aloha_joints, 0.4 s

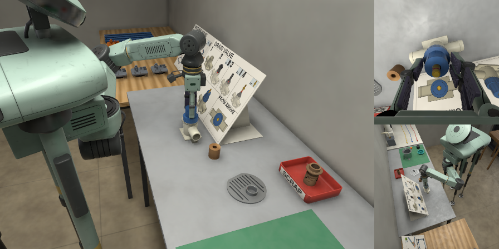R joints -69 104 63 122 63 104 154, 579 28 114, 0 0 -100, 56 83 0, 53. Torso joints 583. Base. Camera 58 -619 611, 51 65 -56, 80 -60 2
[-1.203, 1.812, 1.091, 2.131, 1.098, 1.823, 2.689, 0.44, 0.583, 0.000, 0.000, 0.000]

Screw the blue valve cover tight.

[-1.271, 1.948, 1.154, 2.132, 1.030, 1.694, 2.009, 0.44, 0.583, 0.000, 0.000, 0.000]
